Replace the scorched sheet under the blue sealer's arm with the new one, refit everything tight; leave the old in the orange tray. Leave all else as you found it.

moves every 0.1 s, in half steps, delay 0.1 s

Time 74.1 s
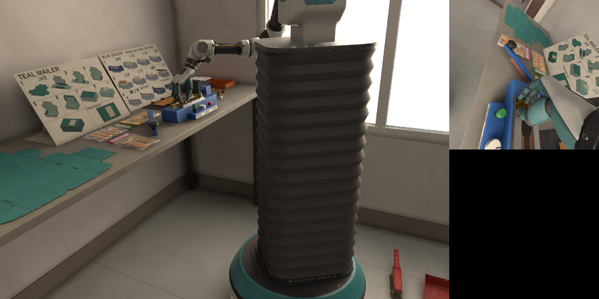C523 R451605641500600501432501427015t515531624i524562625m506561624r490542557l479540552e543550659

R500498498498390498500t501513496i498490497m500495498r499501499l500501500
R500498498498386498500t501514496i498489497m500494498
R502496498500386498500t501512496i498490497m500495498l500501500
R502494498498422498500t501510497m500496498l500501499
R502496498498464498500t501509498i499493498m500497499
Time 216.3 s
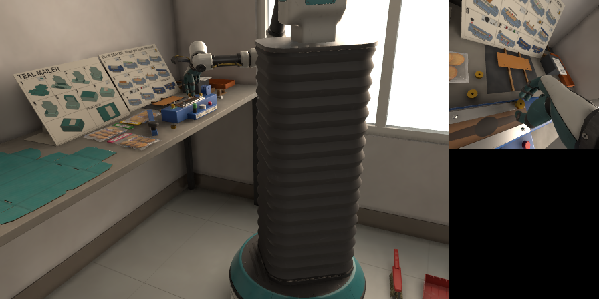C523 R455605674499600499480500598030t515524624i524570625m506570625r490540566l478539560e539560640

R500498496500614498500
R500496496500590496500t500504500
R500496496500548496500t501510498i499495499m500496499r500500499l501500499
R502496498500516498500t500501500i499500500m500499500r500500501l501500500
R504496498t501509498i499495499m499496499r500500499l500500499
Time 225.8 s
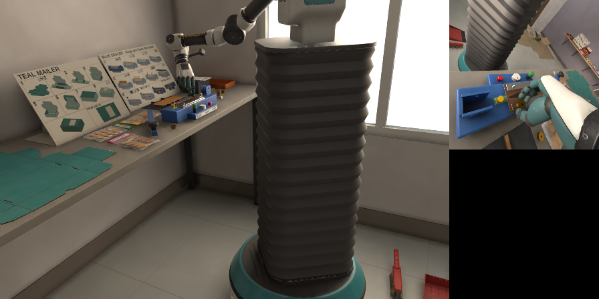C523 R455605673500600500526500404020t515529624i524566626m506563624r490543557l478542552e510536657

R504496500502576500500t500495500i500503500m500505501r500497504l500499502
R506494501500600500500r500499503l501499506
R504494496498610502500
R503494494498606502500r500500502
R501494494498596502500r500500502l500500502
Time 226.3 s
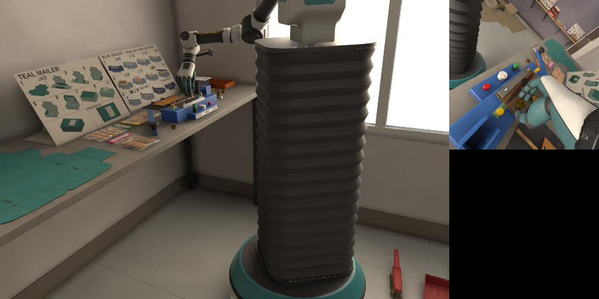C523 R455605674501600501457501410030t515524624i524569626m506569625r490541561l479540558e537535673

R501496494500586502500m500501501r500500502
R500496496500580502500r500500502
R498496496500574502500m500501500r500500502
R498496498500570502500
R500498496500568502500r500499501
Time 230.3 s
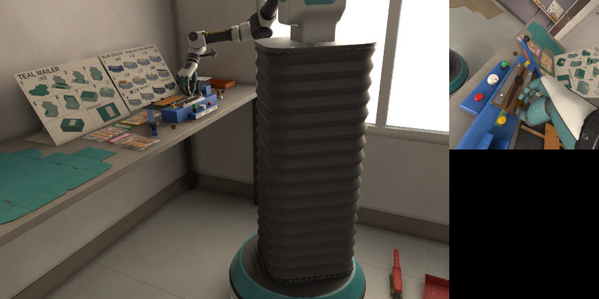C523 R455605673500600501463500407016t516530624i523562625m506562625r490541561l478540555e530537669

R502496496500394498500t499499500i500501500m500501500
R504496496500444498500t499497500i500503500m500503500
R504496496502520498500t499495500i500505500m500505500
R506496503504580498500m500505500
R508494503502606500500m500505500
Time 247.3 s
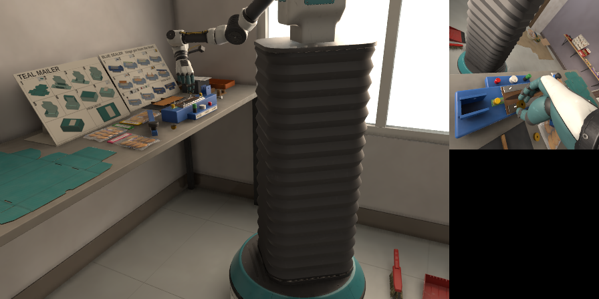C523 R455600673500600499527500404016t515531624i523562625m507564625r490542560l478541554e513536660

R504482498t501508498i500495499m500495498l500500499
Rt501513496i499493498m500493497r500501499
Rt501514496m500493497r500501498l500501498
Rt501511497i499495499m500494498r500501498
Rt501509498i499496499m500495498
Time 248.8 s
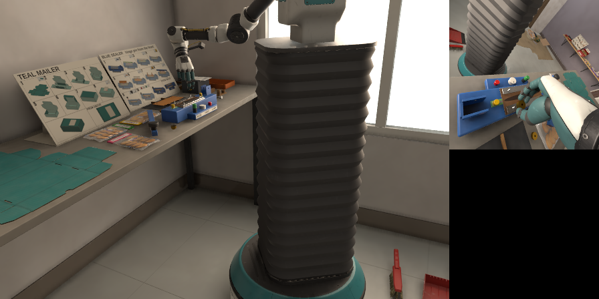C523 R455598673500600500527500404016t515531624i524561625m506563625r490541561l479540555e514536661

R505472494500516500500t501508498
R503480492500528500500t500506498i500497499m500496499r500501498l500501498
R505490490500542500500
R503494486500558500500m500497499
R503496484500572500500t500506499l500500501
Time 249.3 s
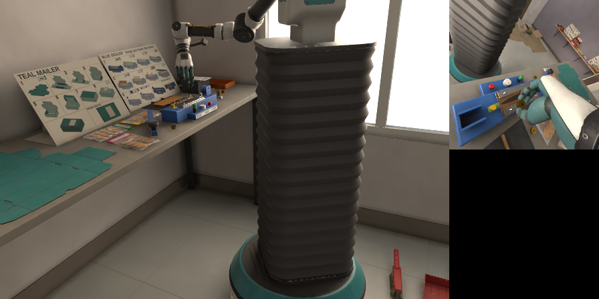C523 R455594672500600501504501400015t515531624i524561625m506563625r490543557l478541552e526534669

R504496480500580502500t500507499
R504496480500584502500l501500500
R504496478498586502500
R502496478498580502500t500505499i499498500r500499500l501500500
R502496480500572502500t500504499i499499500m500497499r500499501l500499501
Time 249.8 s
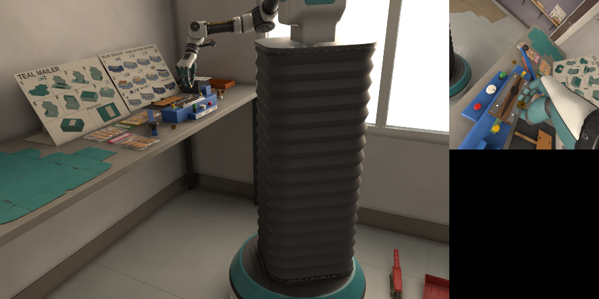C523 R456594668501600501439501421015t515532625i524561625m506563625r490543557l479541552e546523683

R502498482500566502500t500502499m500498499r500499502l500499502
R501498484500562502500r500499503l500499503
R501498484500562502500i500499500r500499503
R501498484500562502500t500502500m500499500r500499503l500499502
R505498488500566500500t500504499
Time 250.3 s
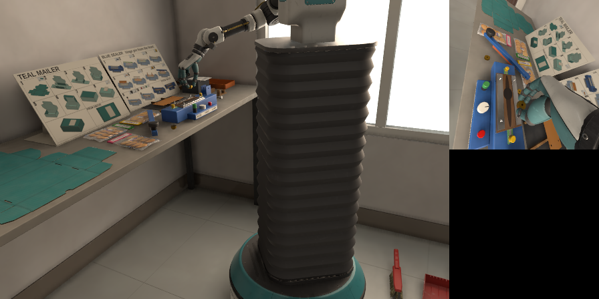C523 R456594664500600500406500465016t515531624i523561626m506563625r490541561l478540555e555524683

R511498493500572500500t500505499i500499499m500498499
R516496501500578500500t500504499
R523496510500580500500
R532498523502580500500t500504499i500498500
R539500532502578500500t501507498i500497499m500496499r499501499
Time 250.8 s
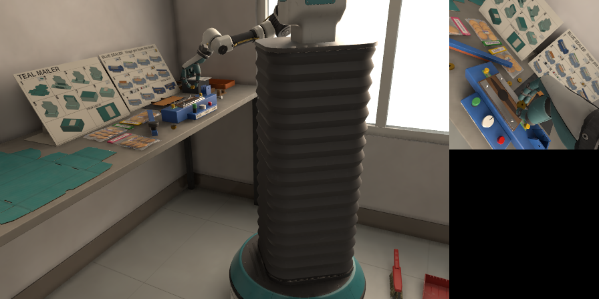C523 R460594665500600499404500528016t515531624i524561625m506563625r490541562l478539556e563536674

R543498538502576500500t501508498r499501498l501501498
R544498542500576498500t500507498r500500497
R546498542500574498500t500506499r500501497
R546498542500574498500l500501499
R546498540502574498500
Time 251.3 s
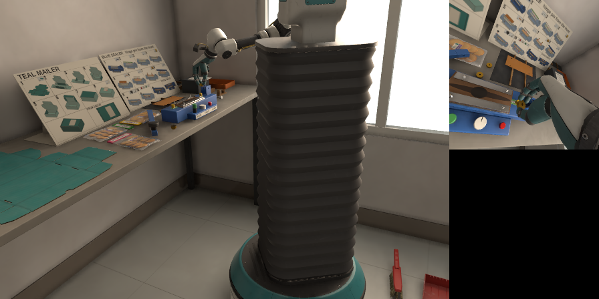C523 R471594675499600499440500580015t515532624i524561625m506563625r490542559l479540554e566539672

R548498543502574498500t500505499i499498500
R548498543500574498500t500504499i499499500m500497499r500500501
R548498543500574498500t500503499r500499502l501499501
R544498540500572496500m500498499l501499502
R543498538500570496500t500502500i500499500r500499502
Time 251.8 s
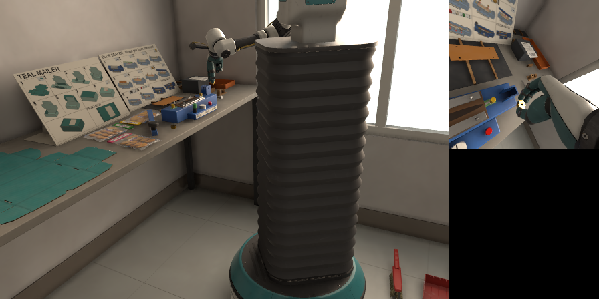C523 R482594684499600500493500600016t515531625i523561625m506563625r490542560l478541554e564538673

R539502534500562498500m500498500r500500502l500499502
R535508531500554498500r500500502
R530526525500544498500t500499500i500502500m500500501r500500502l500500502
R520546518500534498500t500499500r500500502l500500502
R513568509500520500500r500500502
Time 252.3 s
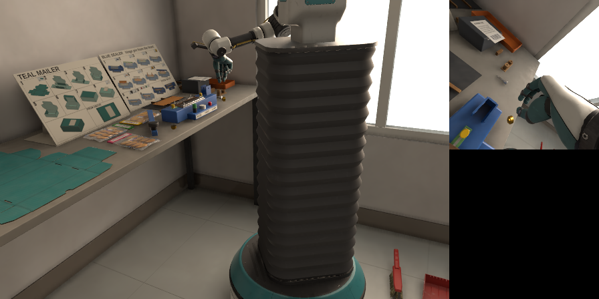C523 R492598694500600500545500589014t515532625i523561625m506561625r490541563l479539557e560538673

R504578504500510500500r500500502l500500502
R500578498
R498570496r500499501
R500554496r500499501
R500538498
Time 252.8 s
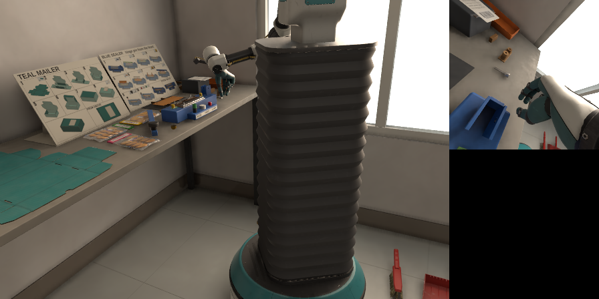C523 R493616694500600500552500586015t515532625i523562625m506562626r490541565l478539559e558551660

R500524500
R500518498t500497500i500503500m500503500
R498510498t500489500i500511500m500511500
Rt500489500i500510500
hold
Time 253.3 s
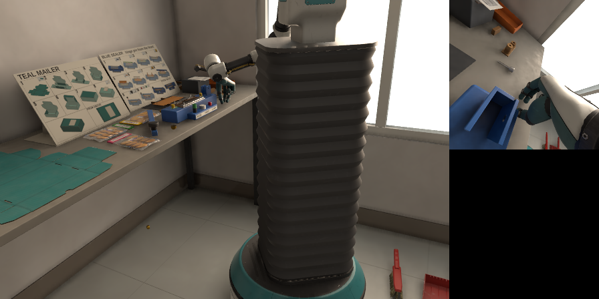C523 R493622694500600500551500586027t515526625i523569625m506568626r490540566l478539559e557553656

hold
hold
hold
hold
hold
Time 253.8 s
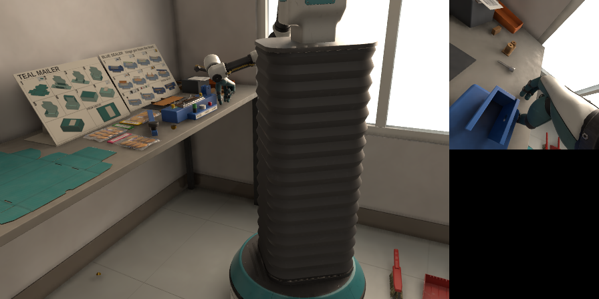C523 R493622694500600500551500586037t515521625i523573625m506573626r490540566l478539559e557553656

hold
hold
hold
R498498498
hold
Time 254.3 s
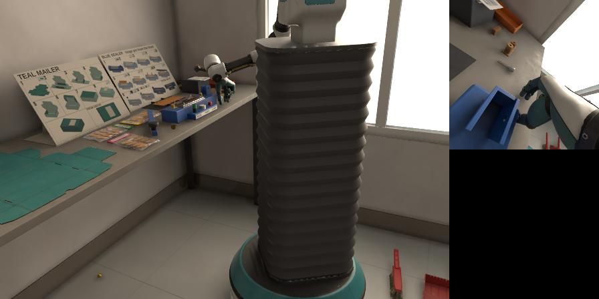C523 R493622694500600500551500586037t515521625i523573625m506573626r490540566l478539559e557553656

R498498498
hold
hold
R498482498
R498466500
R500456500
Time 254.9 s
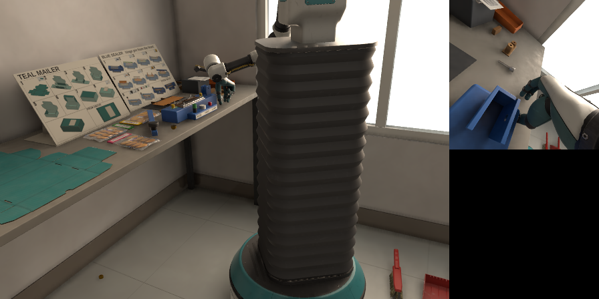C523 R492621694500600500551500586037t515521625i523573625m506573626r490540566l478539559e557552658

R502460498
R500466496
R500476498
R498486498
hold
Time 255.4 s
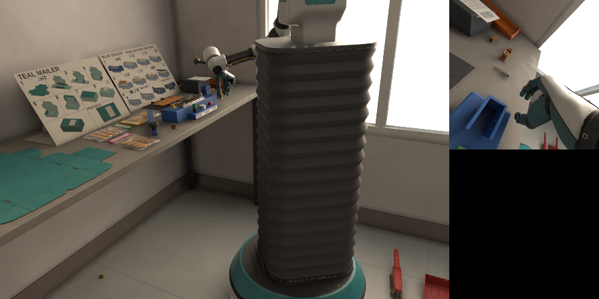C523 R493613694500600500551500586037t515521625i523573625m506573626r490540566l478539559e559549662

hold
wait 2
Rt500496500i499505501m500496498
Rt500487501i497516502m499483486
Rt500476500i495526500m499473469
Rt500472498i494527497m500476460
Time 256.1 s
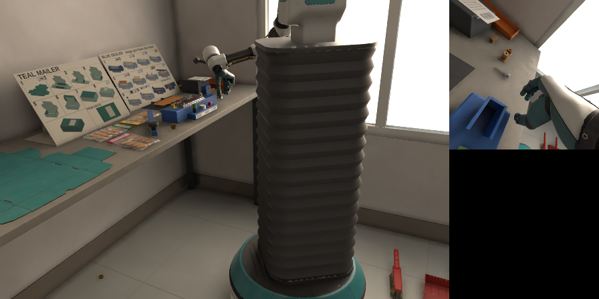C523 R493613695500600500551500586044t515513625i522583627m505561617r490540566l478539559e559548663

Rt500479497i494517496m501488467
hold
Rm501499492
Ri500501500m500500495
hold
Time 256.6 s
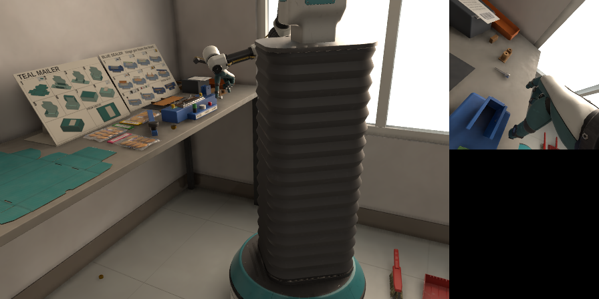C523 R493613695500600500551500586071t515488623i515605623m506543578r490540566l478539559e559548663

hold
hold
R500476498
R500452498
R496434496500498500500
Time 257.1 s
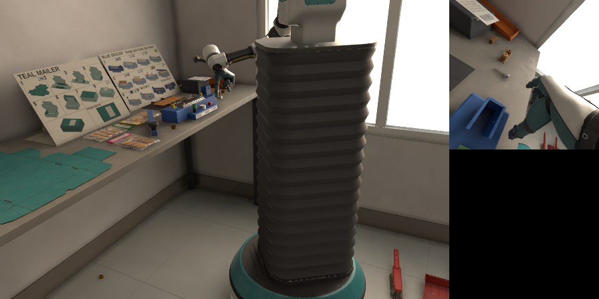C523 R493609695500600500551500586071t515488623i515606624m506543575r490540566l478539559e559546666

R493428493500494500500t501511502i500490502
R488432483500484498500t501517500i500482498
R480444474500474498500t500517496i499483496
R473464465498466498500t500513490i500487488
R465482461498460500500t501512484i501488485
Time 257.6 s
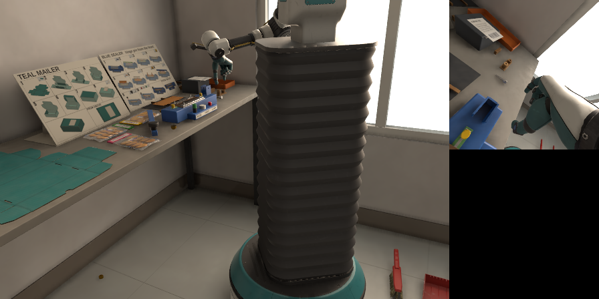C523 R489595690500600500537500593042t515507620i515585619m506543575r490540566l478539559e560538673

R458494450500450500500t501511487i501489488
R453498441500440500500t501514492i501490494
R448500435500432500500t500507498i500501500
R444500431500428502500t500509497i501492497m500500498r500500499l501500499
R444498429500426502500t500501499i501495499m500500499r500500501l501500500
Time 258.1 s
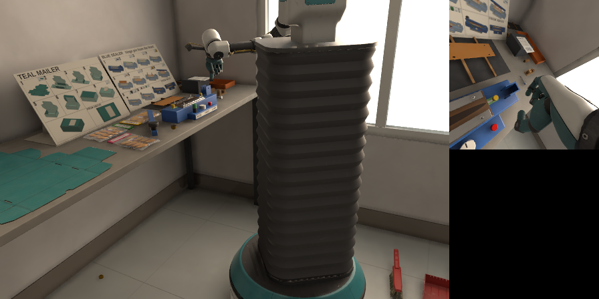C523 R477594676501600499486501599021t516523607i516574608m506543574r490540566l478539559e561550660

R444498429500426502500r500500501
R444498433500428500500t500499501i500499501m500500501r500500501
R448498435500432500500t501504499i501495499m501500500r500500499
R453496441500440502500t501515495i502485494m500500497r500500497l500500498
R461498448500448502500t500503499i500497499m500501500r500500499l500499500
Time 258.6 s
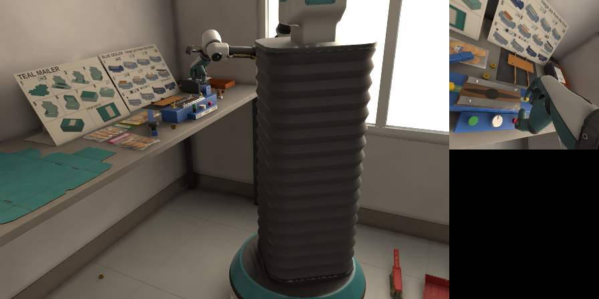C523 R464594661501600500433500574010t517528605i518563606m506543573r490540565l479539559e560557650

R468502459500456502500t500497501i499505502m500500501r500500501
R473510465500464502500
R480524474500476500500l500500501
R488536481498484500500
R493536489498492500500
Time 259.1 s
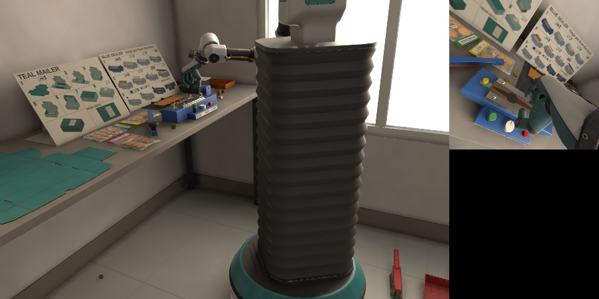C523 R458599653500600500415500553015t517525606i517568607m506543574r490540566l479539560e559559645

R498528496
R500514498
hold
hold
hold
hold
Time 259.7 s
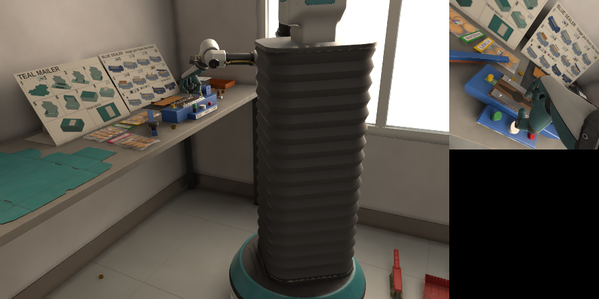C523 R458603653500600500414500552015t517525606i517568608m506543574r490540566l479539560e559560644

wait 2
R498512498
R498528498
R498534498500498500500
R498530498
R500524498
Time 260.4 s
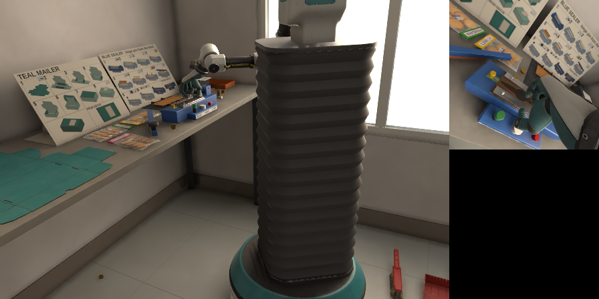C523 R457608653500600500414501551015t517525606i517568608m506543574r490540566l479539560e559561642

R500518498
hold
hold
hold
Rt500504500i500495500
hold
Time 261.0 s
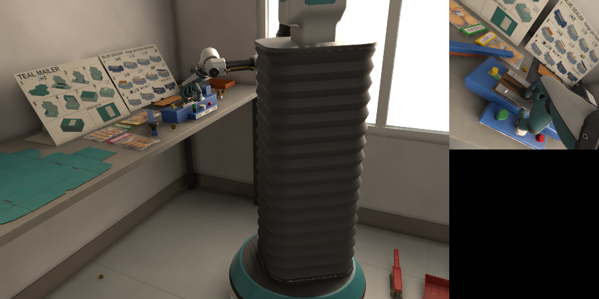C523 R457612653500600499414501551014t517526606i517567608m506543574r490540566l479539560e559562640

Rt500504500
Rt500503500i500495500
Ri500495500
Rt500498500i501495500
Rt500496500
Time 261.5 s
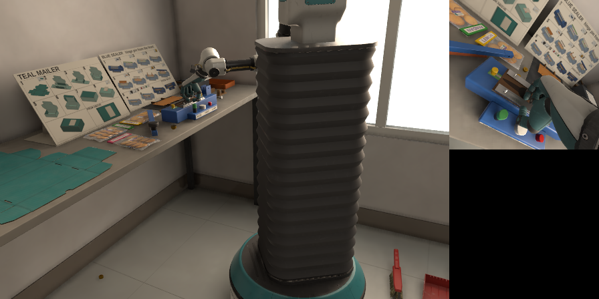C523 R457612653500600500414500551006t517530606i518561608m506543574r490540566l479539560e559562640

Rt500501500i500498499m500500499r500500499l500500499
Rt500504499i500497498m500500497r500500497l501500497
hold
Rt501504499i501495498m500500497r500500497
Rm500500497r500500497l500500497
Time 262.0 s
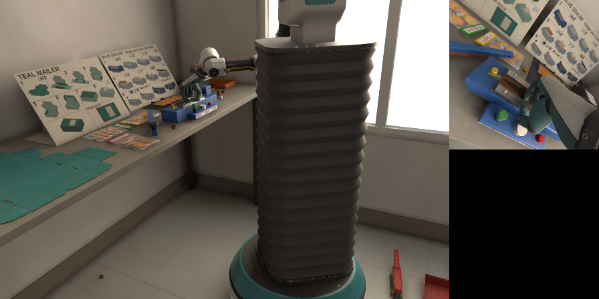C523 R457612653500600500414501551004t517533605i518560608m507543571r490540563l479539557e559562640

Rm500500497r500500497
Rm500500497r500500497
Rm500500497r500501497l500501498
Rm500500497
Rm500501498
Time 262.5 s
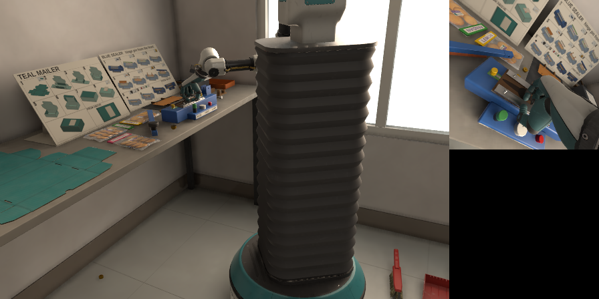C523 R457612653500600500414501551002t518534605i518559608m507543566r491540559l479540553e559562640

Rm500501498r499501499l500501499
Rl500501499
Rr499501499l500501499
Rr500501499
Rr500501499
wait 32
R502494496
R502486496
R502480496
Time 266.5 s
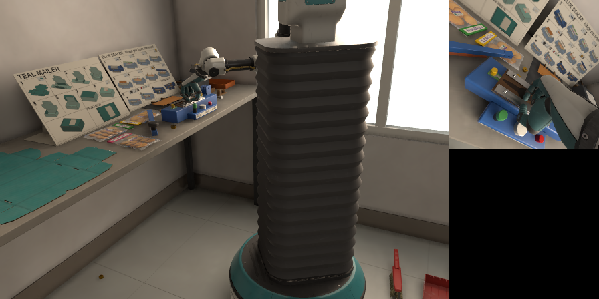C523 R457611653500600500414501551002t518534605i518559608m507544564r490542557l478541552e559561640

R502476498t500502500i501495498
R500474498
R500472498t499503501i500497501m500499510r500498509l501498508
R500470498t499503501
R498468498i500497501
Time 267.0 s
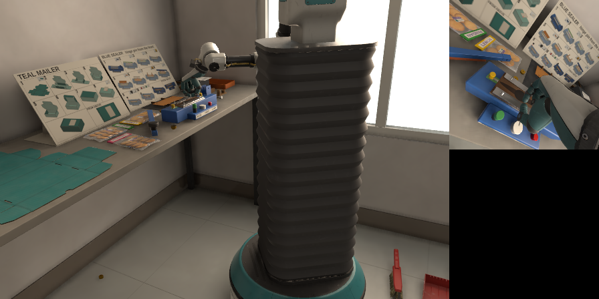C523 R458605653500600499414500551000t517537606i519553607m507543572r490540564l479539558e559560643

R498474498t500503501l500500502
Rt500504500
R500494498t500504500i500499500
Rt500501499i500498499
Rt501503498i501495498m500500498r500500498l500500498
Rt501503497i501495497
R500494498t500500499i500501499
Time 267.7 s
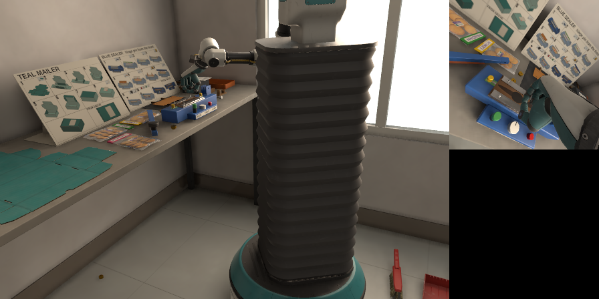C523 R457602652500600499414501551000t517540606i519551608m507543573r490540565l479539559e559560644

R500492498t500492501i499511500m499500501r500500501l501500500
R500500498t500486500i498517500m499500502l500500501
R500510498t500487501i498515501
R500510498i499509500l500500501
Rt500497500
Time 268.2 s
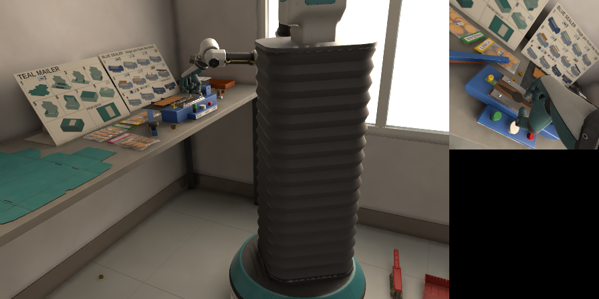C523 R458603653500600500414501551014t517526607i517568608m506543574r490540566l478539559e559560644

hold
hold
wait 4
R500512498
R500528498502502500500
R500534498
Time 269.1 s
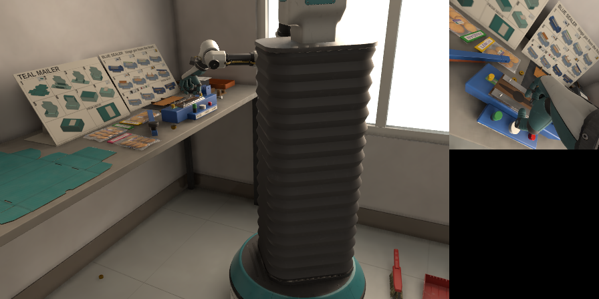C523 R458606653500600500414500551015t517525606i517569608m506543574r490540566l479539559e559561642

R498530498
R500524498
R500516500
R500508500
hold
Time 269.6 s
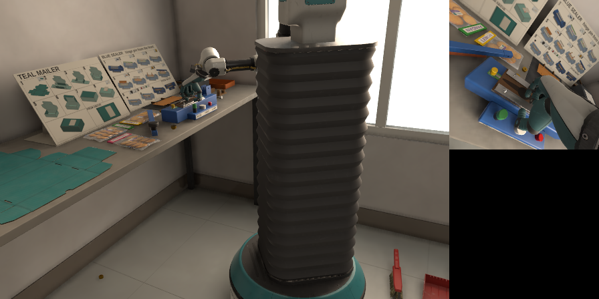C523 R458612653500600500414500552015t517525606i517569608m506543574r490540566l479539559e559562640

hold
Rt500505500i500495500
hold
Ri500495500
Ri500495500
Rt500501500i501495500
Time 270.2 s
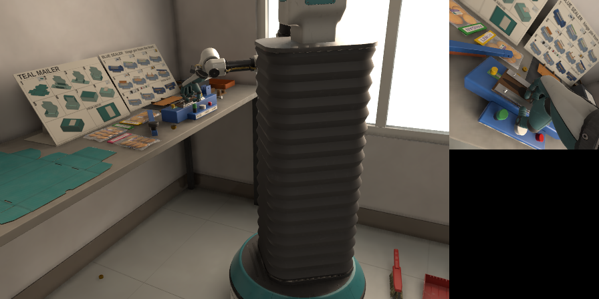C523 R458612653500600500414500552009t517530606i518564608m506543574r490540566l479539559e559562640

Rt500501500i501495500
Rt500503500i501495500
Rt500503500i500499500
Ri500500499
Rt500501498i500497498
